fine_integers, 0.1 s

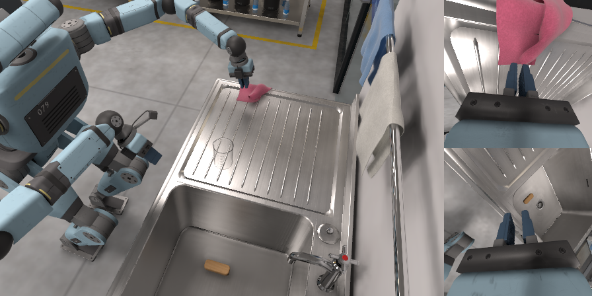R 557 -119 1035, 61 11 -79, 74 -45 50, 17. L 721 403 968, 26 0 -97, 97 3 26, 8. Camera 944 -663 1831, -19 62 -76, 96 29 0
55675,-11945,103499,23240,14856,8782,1699,72106,40252,96834,20433,21141,2659,763

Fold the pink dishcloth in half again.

55678,-11916,103495,23233,14869,8780,1699,71469,40773,94552,20409,21161,2657,368
